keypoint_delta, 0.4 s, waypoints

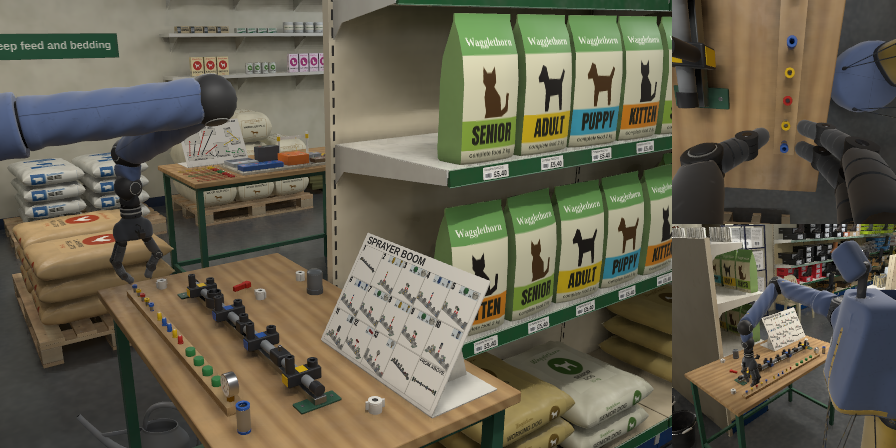R -595 644 1723, 0 100 0, -84 0 -54, 34, tips 0 -31 176, 15 26 178, -15 26 178. Base. Camera 1584, 0 28 96, 100 1 0

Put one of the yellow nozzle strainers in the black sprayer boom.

R502520500503500502495499497t500501500i500502500m500502500 B500501500
